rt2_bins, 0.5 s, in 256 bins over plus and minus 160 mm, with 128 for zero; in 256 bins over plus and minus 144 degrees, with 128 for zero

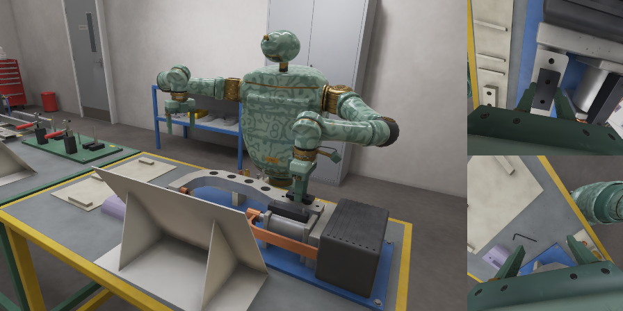R 418 -301 206, 0 0 -100, -87 50 0, 84. L 553 236 115, 0 0 -100, 100 -6 0, 36. Base. Camera 1356 419 545, -83 -43 -36, -46 89 2

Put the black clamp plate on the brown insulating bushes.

0 128 128 128 128 128 128 61 127 128 128 128 128 128 135 128 128 128
